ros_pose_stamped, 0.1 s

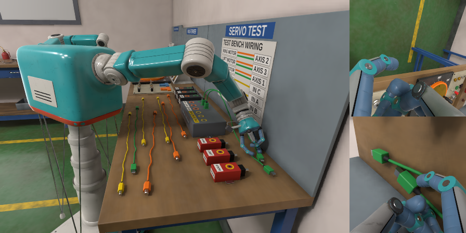R 214 -790 847, -38 -57 -73, 89 1 -46, 0, tips 0 26 79, 24 0 123, 0 25 123, 15 0 92. L 484 359 1030, 32 47 -82, -25 88 41, 0, tips 0 -26 79, 25 0 123, 0 -25 124, 15 0 92. Base. Camera -492 -868 1256, 78 49 -39, 54 -84 0
right_pose: {position: {x: 0.2142, y: -0.7895, z: 0.8471}, orientation: {x: 0.603, y: 0.708, z: -0.366, w: 0.046}}
right_gripper: {position: 0.0000}
right_thumb: {thumb_x: 0.0000, thumb_y: 0.0261, thumb_z: 0.0790}
right_index: {index_x: 0.0245, index_y: 0.0000, index_z: 0.1233}
right_middle: {middle_x: 0.0000, middle_y: 0.0252, middle_z: 0.1235}
right_ring: {ring_x: 0.0148, ring_y: 0.0000, ring_z: 0.0918}
left_pose: {position: {x: 0.4838, y: 0.3593, z: 1.0299}, orientation: {x: -0.083, y: 0.950, z: 0.232, w: 0.191}}
left_gripper: {position: 0.0000}
left_thumb: {thumb_x: 0.0000, thumb_y: -0.0260, thumb_z: 0.0788}
left_index: {index_x: 0.0251, index_y: 0.0000, index_z: 0.1231}
left_middle: {middle_x: 0.0000, middle_y: -0.0246, middle_z: 0.1237}
left_ring: {ring_x: 0.0147, ring_y: 0.0000, ring_z: 0.0924}
base: {forward: 0.0000, left: 0.0000, turn_left: 0.000}

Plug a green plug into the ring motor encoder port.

right_pose: {position: {x: 0.2102, y: -0.7848, z: 0.8464}, orientation: {x: 0.622, y: 0.690, z: -0.370, w: 0.030}}
right_thumb: {thumb_x: 0.0000, thumb_y: 0.0229, thumb_z: 0.0844}
right_index: {index_x: 0.0251, index_y: 0.0000, index_z: 0.1235}
right_ring: {ring_x: 0.0188, ring_y: 0.0000, ring_z: 0.0833}
left_thumb: {thumb_x: 0.0000, thumb_y: -0.0234, thumb_z: 0.0846}
left_index: {index_x: 0.0252, index_y: 0.0000, index_z: 0.1234}
left_middle: {middle_x: 0.0000, middle_y: -0.0244, middle_z: 0.1238}
left_ring: {ring_x: 0.0178, ring_y: 0.0000, ring_z: 0.0838}
base: {forward: 0.0002, left: 0.0000, turn_left: 0.001}
